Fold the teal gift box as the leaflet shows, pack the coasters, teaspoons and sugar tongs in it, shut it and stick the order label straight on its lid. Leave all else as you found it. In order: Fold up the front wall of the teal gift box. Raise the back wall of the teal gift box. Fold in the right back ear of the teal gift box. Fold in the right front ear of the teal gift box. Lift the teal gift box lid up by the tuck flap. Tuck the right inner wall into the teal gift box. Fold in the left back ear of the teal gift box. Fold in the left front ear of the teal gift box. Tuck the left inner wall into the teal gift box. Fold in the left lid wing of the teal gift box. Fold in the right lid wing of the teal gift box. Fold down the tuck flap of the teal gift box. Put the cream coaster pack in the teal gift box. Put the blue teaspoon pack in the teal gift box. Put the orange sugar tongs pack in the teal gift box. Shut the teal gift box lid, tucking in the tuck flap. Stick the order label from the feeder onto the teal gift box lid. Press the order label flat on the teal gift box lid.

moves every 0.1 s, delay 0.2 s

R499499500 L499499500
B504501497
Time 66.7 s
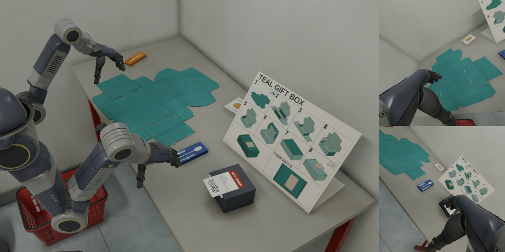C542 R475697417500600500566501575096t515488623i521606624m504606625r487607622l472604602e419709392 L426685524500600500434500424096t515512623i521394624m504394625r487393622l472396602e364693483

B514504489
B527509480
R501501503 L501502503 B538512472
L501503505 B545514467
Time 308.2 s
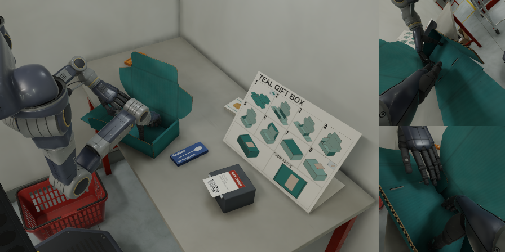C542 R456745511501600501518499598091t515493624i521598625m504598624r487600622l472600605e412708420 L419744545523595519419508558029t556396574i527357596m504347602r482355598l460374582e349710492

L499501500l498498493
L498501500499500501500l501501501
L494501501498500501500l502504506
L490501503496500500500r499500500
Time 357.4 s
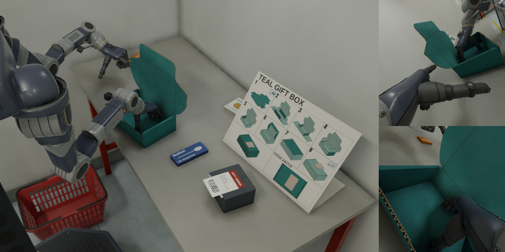C542 R453745526502600501540498591090t514492624i521598625m503596625r487600622l472600605e410705432 L425725588531594486415534540066t608495579i526359600m506470577r492475574l482473574e360688540

Lm500497496r499497496l502499495
Lt503497493m500497496r499497496l502498495
Lm500497496r499497496l502498495
L499500498m500497496r499497496l501498495
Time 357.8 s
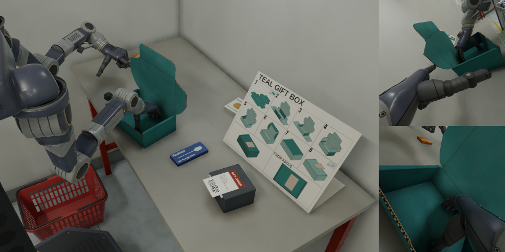C542 R453745526502600501540498591090t514492624i521598625m503596625r487600622l472600605e410705432 L425726588531594486415534540059t617487563i526359600m506466571r492472568l481471568e360688539

L496500496m500496496r499496497l501498495
L493500494500499500500m500496496r499496497l501498496
L492500493m500497497r499496497l500498496
L491500491i501495493r499496497l500498496
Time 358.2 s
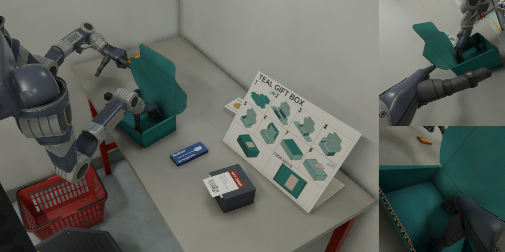C542 R453745526502600501540498591090t514492624i521598625m503596625r487600622l472600605e410705432 L423726586531594486415534540062t617488562i526359600m506462565r491467563l481469563e359690538

L490500490499500500500i502495493r499496497l500498496
L491499488499499499500i503495493r500498498l500497496
L492499486i504495493l500497497
L493499485i505495493l500497497
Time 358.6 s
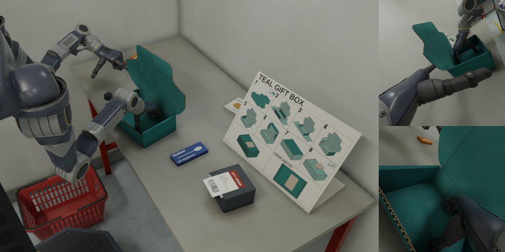C542 R453745526502600501540498591091t514492624i521598625m503596625r487600622l472600605e410705432 L419726582532594486414535538064t617488562i525357598m505460564r490462559l480466558e356694533

L495499485500500499500i506495493l499497498
L497499486i506495493
L498499485500500499500i507496493
L499500484500498499500
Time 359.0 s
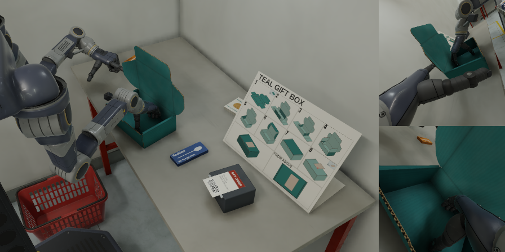C542 R453745526502600501540498591091t514492624i521598625m503596625r487600622l472600605e410705432 L417725577533593486414536536066t617488562i527353593m505460564r490462558l479462555e354699527

L500500483500497499500l501500500
L502500483500497500500
L504500483500496500500i505497495
L505500484500496499500i504496494
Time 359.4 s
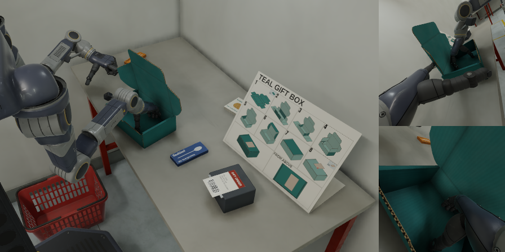C542 R453745526502600501540498591091t513492623i521598625m503596625r487600622l472600605e410705432 L416725571535593487413537531066t617488562i528353593m505460564r490462558l479462555e353703519

L505501487501497499500
L504500492501499500500i503497495
Li501501500
Li500505506
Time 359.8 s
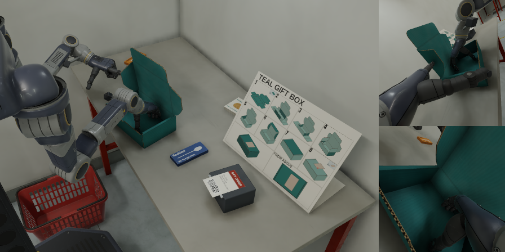C542 R453745526502600501540498591091t514492624i521598625m503596625r487600622l472600605e410705432 L417725566536592489411538526067t617488562i528351590m505460564r490462558l479462555e352706513

Li499512514
Li499511513
Li499510511
Li500508508
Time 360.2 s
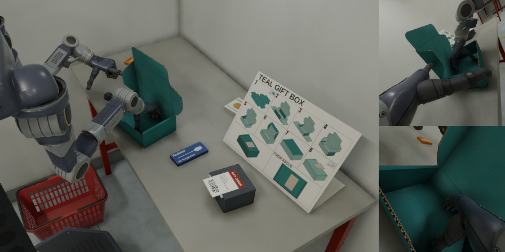C542 R453745526502600501540498591091t514492624i521598625m503596625r487600622l472600605e410705432 L417725566537592489411538526062t617488562i526361601m505460564r490462558l479462555e352705513

Li501502503
Li503495496
Li505488487
L502500496500499500500i505492492
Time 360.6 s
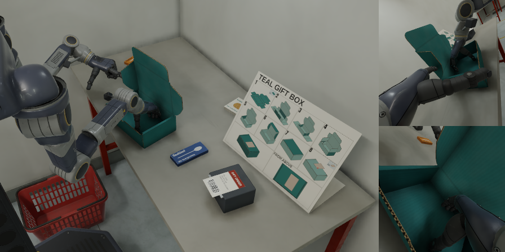C542 R453745526502600501540498591091t514492624i521598625m503596624r487600622l472600605e410705432 L418725566536592489411538526060t617488562i525365607m505460564r490462558l479462555e352705513

L503499493500498500500i505495494
L505499490501497500500i504495493
L507500488501496500500i503495493
L509500486500495500500i501495493
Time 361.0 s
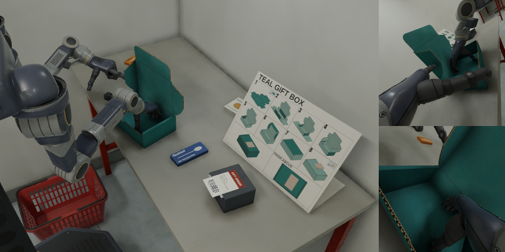C542 R453745526502600501540498591091t514492624i521598625m503596624r487600622l472600605e410705432 L419725563537593491410538523064t617488562i528357598m505460564r490462558l479462555e352706510

L510499486500494500500i499498497
L511499487500493500500i497502501
L512500488501492500500i496505506
L513500489501492501500i498507508
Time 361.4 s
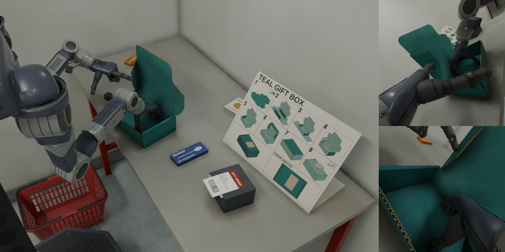C542 R453745526502600501540498591090t514492624i521598625m503596625r487600622l472600605e410705432 L423725558538592494409538514064t617488562i526356595m505460564r490462558l479462555e352708502

L513501491500492501500i500505507
L513501494500493500500i503506507
L512502496500493500500i505504505
L511502497500494501500i506499499
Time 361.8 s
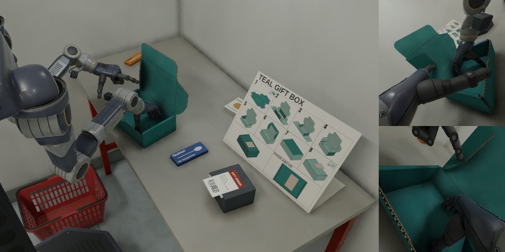C542 R453745526502600501540498591090t514492624i521598625m503596625r487600622l472600605e410705432 L428725555538592499408538503061t617488562i525363605m505460564r490462558l479462555e351710496

L510501498500495500500i505493492
L508501499501496500500i501494494
L506500500501496500500i497494493
L504500501i492494493
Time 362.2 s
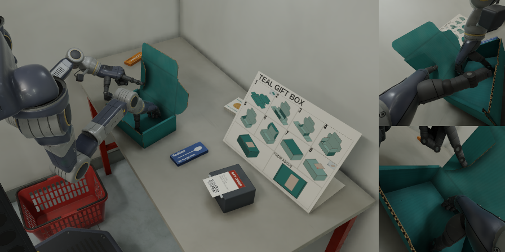C542 R453745526502600501540498591090t514492624i521598625m503596625r487600622l472600605e410705432 L432726554538592501408538497062t617488562i531361602m505460564r490462558l479462555e351710493

L502501502i489494492
Li488495492
Li492497494
Li499502501
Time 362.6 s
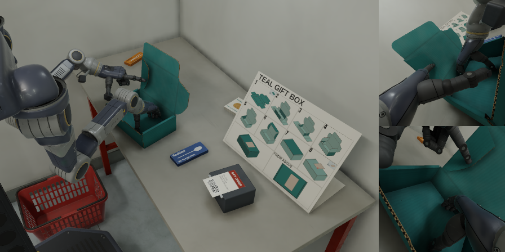C542 R453745526501600501540498591090t514492624i521598625m503596625r487600622l472600605e410705432 L433726554538592502408538496065t617488562i521354594m505460564r490462558l479462555e351710493

Li507507508
L501500500i513508510
Li513506508
Li512507507
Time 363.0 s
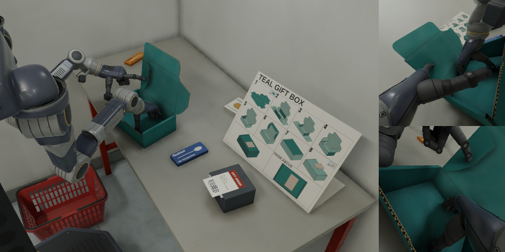C542 R453744526502600501540498591090t514492624i521598625m503596625r487600622l472600605e410705432 L433726555538592503408539495063t617488562i526359599m505460564r490462558l479462555e351710493

Li505506506
L501501500i496501501
Li487494495
Li488489489
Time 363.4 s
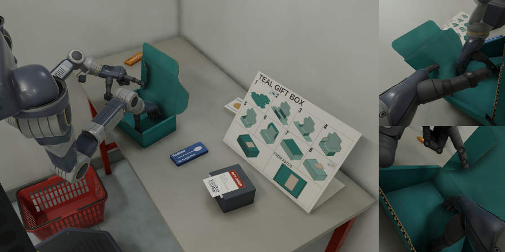C542 R453744526502600501540498591090t514492624i521598625m503596625r487600622l472600605e410705432 L433726554538592502408538495060t617488562i537365606m505460564r490462558l479462555e351710493

Li487488487
Li487490488
Li487493490
Li488496492
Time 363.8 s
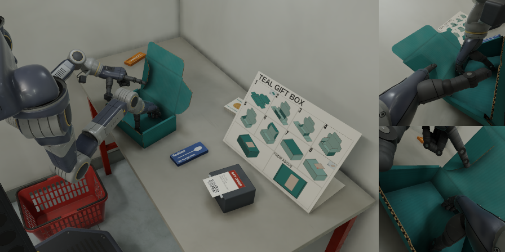C542 R453744526501600501540498591090t514492624i521598625m503596625r487600622l472600605e410705432 L433726554538593503407538496066t617488562i523353593m505460564r490462558l479462555e351710493

L501500500499499500500i497497495
Li507496494
Li515497495
L500500500i514500500
